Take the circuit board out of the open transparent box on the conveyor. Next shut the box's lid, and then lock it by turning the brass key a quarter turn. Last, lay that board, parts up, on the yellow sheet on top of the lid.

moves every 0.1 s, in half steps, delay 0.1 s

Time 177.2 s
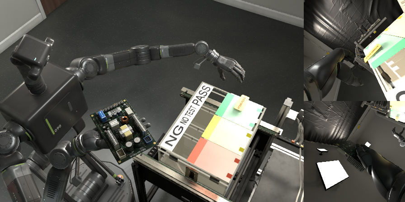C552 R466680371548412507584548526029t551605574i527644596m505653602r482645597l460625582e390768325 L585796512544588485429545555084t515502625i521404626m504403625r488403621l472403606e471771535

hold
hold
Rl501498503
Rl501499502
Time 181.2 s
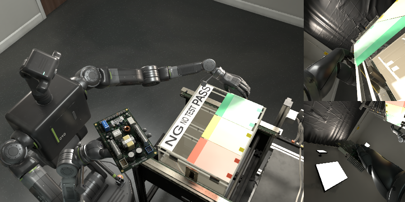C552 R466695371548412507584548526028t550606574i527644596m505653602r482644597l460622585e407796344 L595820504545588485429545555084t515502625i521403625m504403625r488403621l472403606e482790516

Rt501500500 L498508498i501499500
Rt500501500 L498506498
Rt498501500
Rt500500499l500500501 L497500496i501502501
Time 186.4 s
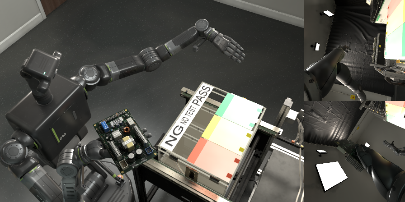C552 R466695371548412507584548526029t552605574i527644596m505653602r482645597l460622585e407796343 L587765519581552475497547588096t515532610i521375611m504375613r488374609l471380589e482772527

R498496502e489490481 L455458446497518507500t500502499i500502501m500502501r500503502l501502502
R499496504496500499500e494494489 L447448431495522509500t500501499i500505503m500505503r500505503l501504504
R499494504495500497500e499494494 L442444424495524509500t500499500i500504503m500505504
R501496506495500497500l499500501 L439442418495526509500t500497502i500504503m500504503l500502502
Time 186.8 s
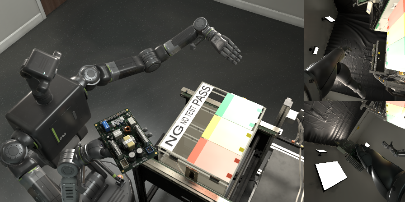C552 R466694372547412508584547525029t552605574i527644596m505653602r482645597l460623586e405795341 L581758510576555466504548587096t515530613i521378614m504378615r488379612l472382592e482774528

R503496508495500497500 L439440418495528509500r500501501
R501494510 L439438418496528511500
R501494510498500498500l500499501e501488492 L439442418496528511500t500498501e513484482
R503494510498500498500e498484486 L439442418495528509500t500497502i500502501m500502501
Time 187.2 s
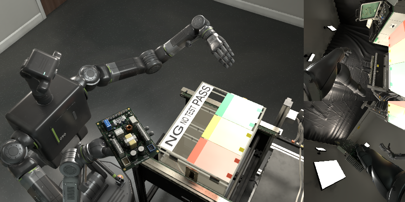C552 R467694374545411511585546524029t552605574i527644596m505653602r482645597l460622587e405794340 L567746491563559450517552584096t515526615i521382616m504381618r488381614l472384594e484773524

R505494507l500501499e498484486 L439440418495528509500t500501500i500499500m500500501
R505494509 L439440416495528509500t500499500i500499500
R505494509 L439440416496526511500i500499500m500499500
R505494509l499501498 L441442418496526511500t500499500
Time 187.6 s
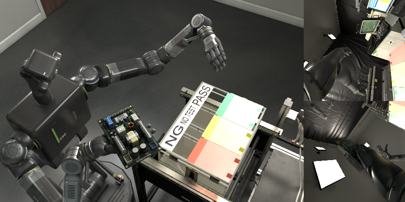C552 R469693376544411512586546523029t552605574i527644596m505653602r482645597l460622586e406792339 L555735474549561438529556578096t515525616i521382617m504382619r488381614l472384594e488769517

R506492511 L441442418495526509500
R506492511l499501498 L441442416495528509500
R506494511e504486497 L441440416495528509500
R505494509l500502497e499484490 L439440416496528511500
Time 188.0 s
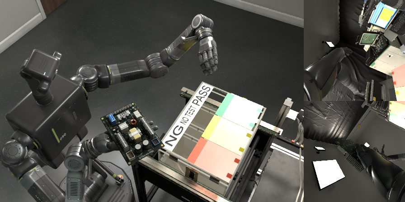C552 R471692378545411512586546523029t552605574i527644596m505653602r482645597l460622587e407791340 L544724457532562429539560570096t515524616i521382617m504382618r488381614l472384594e492764507

R505494507l500502497e499482490 L439442416496526511500
R505494507l500502496e506488497 L441444418495526509500
R503494508l499502496e509492503 L441442418495526509500
R503494510l499502495e511496506 L439442416499524506500
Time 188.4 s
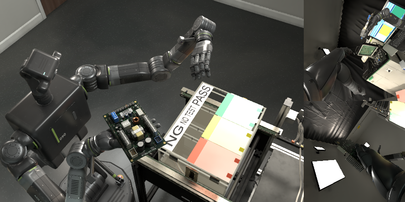C552 R473692379545411511586546523029t552605574i527644596m505653602r482645597l461622586e408788339 L532713440515562423547565560096t515524616i521382617m504382618r488381614l472384594e495757495

R503494510l499502495e509496507 L435444417502522500500
R501494506l499503494e507496507 L429450418504516489500
R501494504l499503494e507496505 L423454417507512481500
R501494504l499503494e507498507 L417456417512506472500
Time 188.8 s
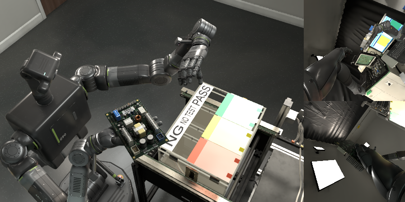C552 R474691381545411512586546523029t552605574i527644596m505653602r482645597l460624584e409788340 L519703423505563423556562555096t515524616i521382617m504382618r488381614l472384594e495749483

Rl499504493 L415458420513504466500
R498496502l499503493 L415458420515502463500
Rr500501499l499503493 L415460418515504463500
Rr500501499l500501498 L413460418515504463500
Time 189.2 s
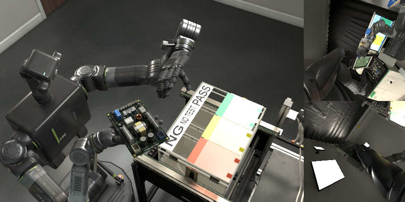C552 R475691382545411512586546523029t552605574i527644596m505653602r482646597l459627580e410788341 L504695407518568429569542558096t515524616i521382617m504382618r488381614l472384594e492738473

R496496501r500501499l500499502 L413460418515504463500
Rr500499501l500498503 L415462420515502463500
Rr500499500l500498502 L418466423515502465500
L430478436512502470500e462444465
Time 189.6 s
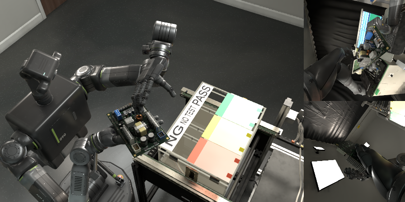C552 R475691382545411512586546523029t552605574i527644596m505653602r482646596l459626582e410788341 L488688391534569436578517560096t515524616i521382617m504381618r488381614l472384594e484724461

Rr500499501 L444492450509502476500e473460484
Rl501497503 L467506471504502485500e490482500
L482514487503502491500e501498506
L493510497
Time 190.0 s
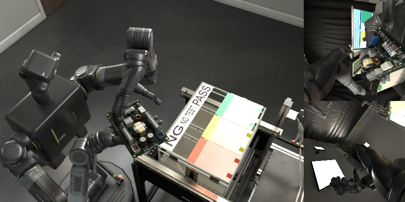C552 R474691381544411512586546523029t552605574i527644596m505653602r482645597l460624584e410788341 L479687382543567440580501559096t515524616i521382617m504381618r488381614l472384594e481719460

Rl501498503
Rl501498503
hold
Rl500499501
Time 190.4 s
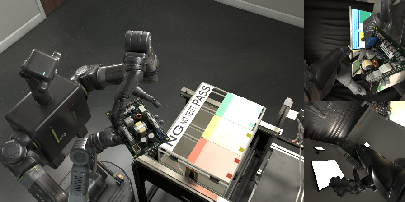C552 R475691382545411512586546523029t552605574i527644596m505653602r482645597l460622586e410788341 L479688381544567440580501559096t515524616i521382617m504381618r488381614l472384594e481720460

hold
hold
L499498504
hold
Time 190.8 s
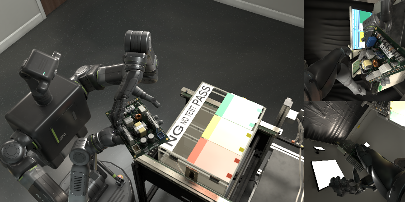C552 R475691382545411512586546523029t552605574i527644596m505653602r482645597l460622586e410788341 L479688381544567440581501559096t515524616i521382617m504381618r488381614l472384594e481720460

hold
hold
L493506509500506500500
Rl501500500 L488516514500512500500
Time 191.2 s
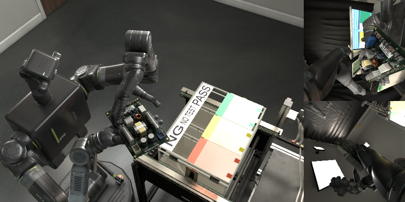C552 R475691382545411512586546523029t552605574i527644596m505653602r482645597l460622586e410788341 L479688382543567440581501559096t515524616i521382617m504381618r488381614l472384594e481720460

L488526516498514498500
L490532514500512498500
Rl500500501 L493534509
L494532503
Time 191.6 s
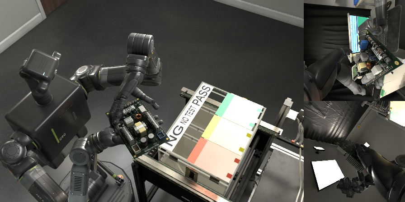C552 R475691382545411512586546523029t552605574i527644596m505653602r482645597l461623585e410788341 L477695385539566436586500552096t515524616i521382617m504381618r488381614l472384594e485727462

Rl499500501 L496526501
Rl500498502 L498520500
Rl499499500
hold
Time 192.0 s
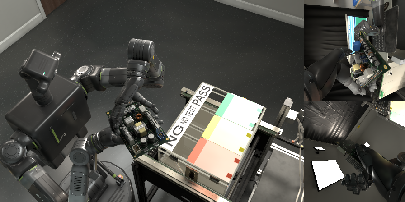C552 R475691382545411512586546523029t552605574i527644596m505653602r482645597l461621588e410788341 L477699384539567436586500552096t515524616i521382617m504381618r488381614l472384594e487731463

Rl499502497
Rl499502496 L496498501
hold
Rl500502496
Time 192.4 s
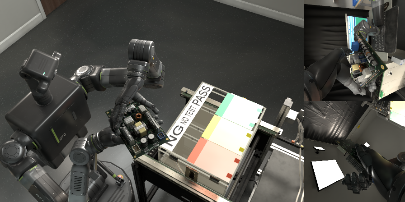C552 R475691382545411512586546523029t552605574i527644596m505653602r482645597l460621587e410788341 L477699384538567436586500552096t515524616i521382617m504381618r488381614l472384594e487731463

Rl500502496
Rl500502495 Lt500497503i500506504m500506504r500505503l500505504
Lt500496503
Rl499501496 Li500506504m500506504r500505503l500505504
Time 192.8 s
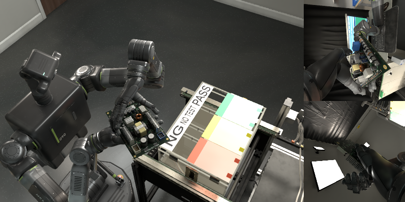C552 R475691382545411512586546523029t552605574i527644596m505653602r482645597l460623585e410788341 L477699384538567436586500552096t515523617i521384619m504384620r488384616l472387596e487731463

Rl499502496 Lt500497502i500507504m500506503r500504503l500505503
Rl500499500 Lt500498501i500507504m500506503r500504503l500505503
Rl500499501 Lt500498501i500508503m500506502r500504503l500505503
Rl500499503 Lt500496502i500502501m500506501r500505503l500504503
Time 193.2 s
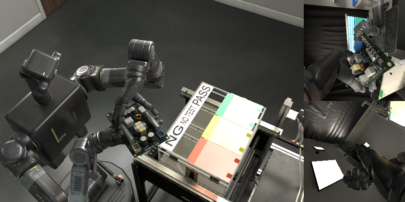C552 R475691382545411512586546523029t552605574i527644596m505653602r482645597l460624581e410788341 L476699384538567436586500552096t515519620i521393623m504393625r488389620l472394601e487731463

Rl500499503 Lt500494503m500505500r500506502
Lm500505500r500506501
Lt500495502m500506500r500505500
Rl500498502 Lt500495502i500505502m500502501r500506500l500504502
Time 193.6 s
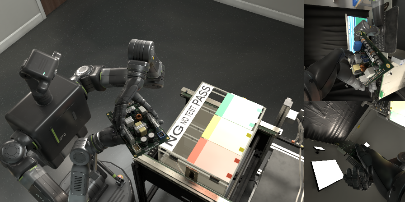C552 R475691382545411512586546523029t552605574i527644596m505653602r482645597l460624583e410788341 L476699384538567436586500552096t515515622i521392623m504397625r488397622l472397603e487731463

Ri500499501 Lt501483504i500511504m500505501
Rl501498503 Lt501471504i500516504m500509501
Lt502467504i499517504m500511501
Lt502468504i499520504m500515500r500501500l500502501
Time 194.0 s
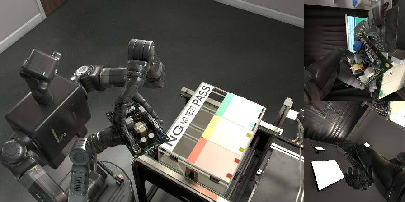C552 R475691382545411512586546523029t552605574i527644596m505653602r482645597l460623584e410788341 L477699385539567436586500552096t514511623i521395624m504397625r488401622l472400605e487730463

Rl500499502 Lt502467504m500516500r500504500l500504502
Rl500498503
hold
hold
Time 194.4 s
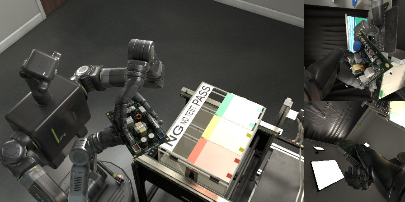C552 R475691382545411512585546523029t552605574i527644596m505653602r482645597l460623585e410787341 L477699385539567436586500552096t514512623i521396624m504397625r488404622l472404606e487730463

Ri499499502l500498502
hold
hold
Ri499497503
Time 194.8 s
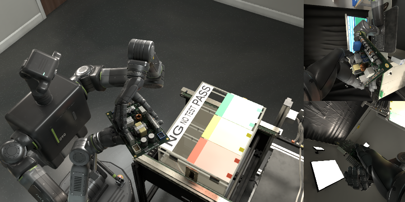C552 R475691382545411512585546523029t552605574i527644597m505653602r482645597l460623585e410787341 L477699385539567436586500552096t514512623i521396624m504397625r488405622l472404606e487730463

Ri499496504 Lt504466504i499518504
L498496500
Ri500500499 L498490500
Ri500500499l500498502 L498482500
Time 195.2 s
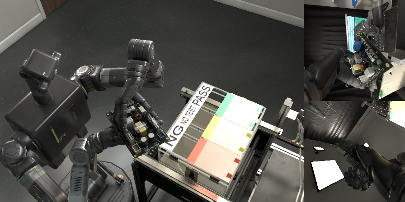C552 R475691382545411512585547523028t552605574i527642598m505653602r482645597l460623585e410787341 L477699384539567436586500552096t514511623i521395624m504397625r488405622l472404606e487730463

Rt501500500l500498502 L496472501
R498498500500500500500t502500500 L496466503
Ri500501500l500501500 L496470503498500500500t499467504
Rt502499500l500502498 L496478503
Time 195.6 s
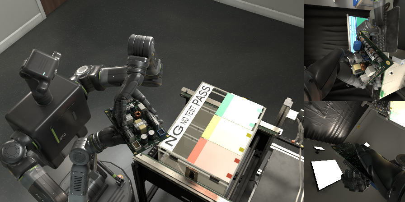C552 R475691382545411512586546523029t554604574i527643597m505653602r482645597l460621587e410787341 L477694384538567436586500552096t518511623i521395624m503397625r488405622l472404606e485726461

Lt497467504m501515500
Rl500502498
Rt501500500l500502498
hold
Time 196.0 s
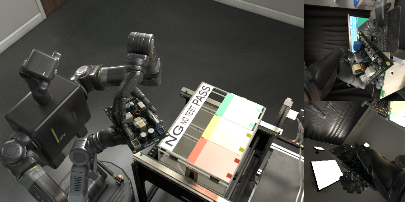C552 R475691382545411512586546523030t555604574i527644597m505653602r482645597l460623586e410787341 L477693384538567436586500552096t516511623i521395624m504397625r488405622l472404606e484725461

Rl500501498
Lt497468504
Rl499501498
Rl500501499
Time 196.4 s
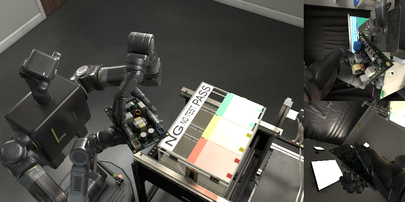C552 R475691382545411512586546523029t555604574i527643597m505653602r482645597l461622587e410787341 L477693384538567436586500552096t515512623i521395624m504397625r488405622l472404606e484725461

hold
Rl500502498
Rl499502498 L505496507500498500500
L519494517500494500500
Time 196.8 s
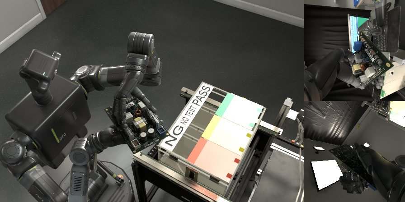C552 R475691382545411512586546523029t555604574i527643597m505653602r482645597l460623585e410787341 L477693385538567436586500552096t515512623i521395624m504397625r488405622l472404606e484725461

L540490534500488500500
Rl500499500 L556488548500482498500
Rl500499501 L572484560500478498500
L581484567500476498500e508492553
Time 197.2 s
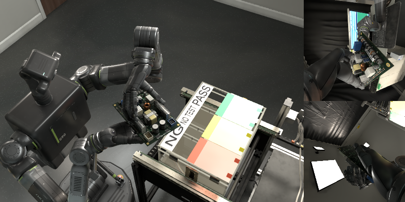C552 R475691382545411512585546523029t555604574i527643597m505653602r482645597l460623585e410787341 L488691393546566441579500561096t515512623i521395624m504397625r488405622l472404606e486724468

L585488568500476498500e508494555
L583500564500476498500
L575518555502480500500
L568540546502484500500
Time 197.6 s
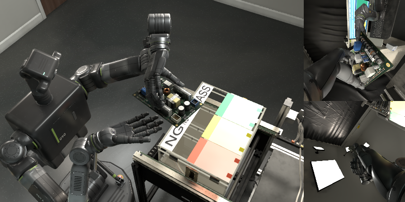C552 R475691382545411512585546523029t555604574i527643597m505653602r482645597l460623585e410787341 L505691406555566449569499573096t514512623i521395624m504397625r488405622l472404606e488725478

L562564537502490500500
L558582534502492500500t499468504m502516501
L555592530
L553592528502496500500
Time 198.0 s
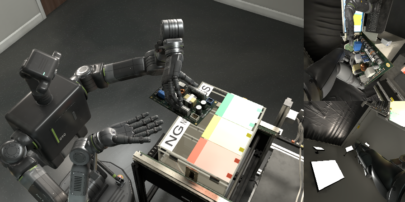C552 R475691382545411512585546523029t555604574i527643597m505653602r482645597l460623585e410787341 L518707414558567453564499577096t514512623i521395624m505397625r488405622l472404606e493738487

L553594528502496500500
L553592528502496502500
L553594528502496502500e501564548
L553592526502496500500
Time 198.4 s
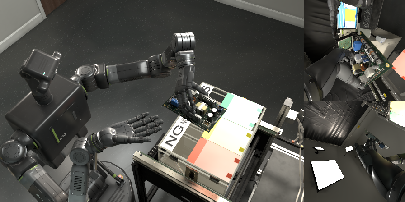C552 R475691382545411512585546523029t555604574i527643597m505653602r482645597l460623585e410787341 L530726420558568455562498578096t514512623i522395624m505397626r488405622l472404606e494752496

L553594528504496499500t500468504i498518504m500516500
L553592528502496502500
L553592528502496502500
L553592528502496500500
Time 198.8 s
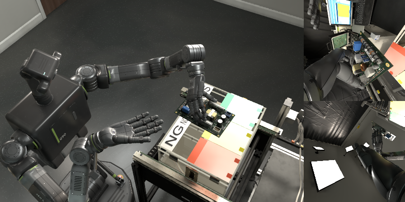C552 R475691382545411512585546523029t555604574i527643597m505653602r482645597l460623585e410787341 L541746426559569458560497580096t515512623i521395624m504397625r488405622l472404606e493763503

L553592526502496500500
L553592526502496500500
L553594528502496500500
L555592530502494500500
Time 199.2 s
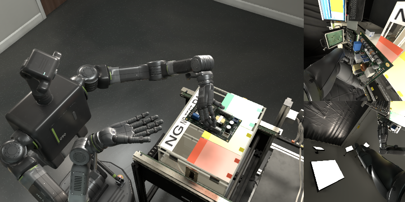C552 R475691382545411512585546523029t555604574i527643597m505653602r482645597l460623585e410787341 L553765431560569460558496582096t515512623i521395624m504397625r488405622l472404606e491772507

L555594528
L553592528502496502500
L551592527504496501500e495520497
L550590525504496499500e497516494
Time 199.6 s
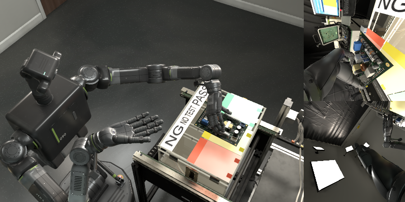C552 R475691382545411512585546523029t555604574i527643597m505653602r482645597l460623585e410787341 L564785437561570463555496583096t515512623i521395624m504397625r488405622l472404606e489778508

L542584522502496500500
L531572518
L518558511
L507544503502498498500t500469504
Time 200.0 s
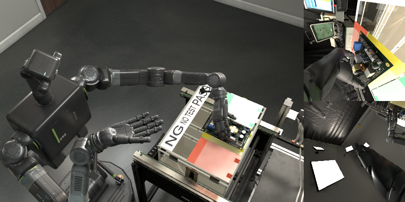C552 R475691382545411512585546523029t555604574i527643597m505653602r482645597l460623585e410787341 L571799441561571464554495584096t515512623i521395624m504397625r488405622l472404606e489780506

L498530500
L496520501
L496510501500500500500
L498504500
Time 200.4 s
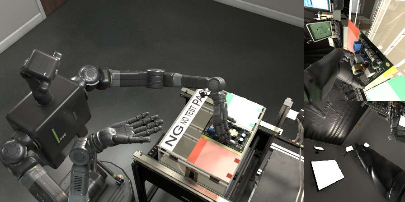C552 R475691382545411512586546523029t555604574i527643597m505653602r482645597l460623585e410787341 L572806441562570465553494584096t515512623i521395624m504398625r488405622l472404606e488783506

L496502499
hold
hold
hold
Lt499482504i500511503m501509501
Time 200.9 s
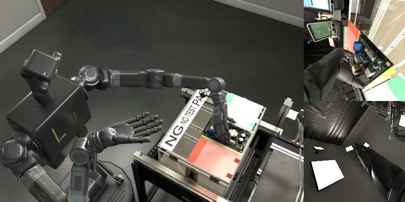C552 R475691382545411512585546523029t555604574i527643597m505653602r482645597l460623585e410787341 L572806441562571465554495584096t515514622i520394624m503397625r488405622l472404606e488784506

Lt500497501i500502501m500502500
Lt500501500i500499500m500499500r500499500l500499500
Lt500501499i500499499m500498500r500498500
Lt500501499i500495498m500498500r500497500l500498499
Lt501501499i500496498m500497500r500496500l500497499
Lt501506496i500493495m501490495r500489499l500493497
Lt504512492i501492494m501489494r500482494l499489494
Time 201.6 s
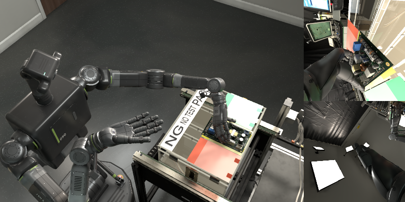C552 R475691382545411512585546523029t555604574i527643597m505653602r482645597l460623585e410787341 L572807441562571465554495584096t515517620i520390622m503394625r488401622l472402606e488784506

Lt501512492i501493495m501489494r500485494l500489493
L498496500t499506496r500491495l500487490
Lt499500501m500497498r500495497
Lt498496502i500499500
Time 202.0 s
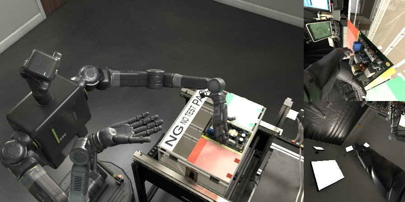C552 R475691382545411512585546523029t555604574i527643597m505653602r482645597l460623585e410787341 L572807441562571465554495584096t516529614i521383617m504382619r488384616l473389598e488784506

Lt499497501l499497497
Ll499497497
L496494499t500499500
L494488501
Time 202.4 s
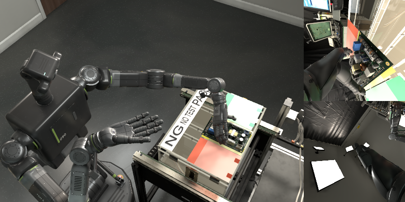C552 R475691382545411512586546523029t555604574i527643597m505653602r482645597l460623585e410787341 L572807441562571465554495584096t515525616i521382617m504382618r488382615l473388596e488784506

L490478503r500499500
L485466506
L479458509
L472452512
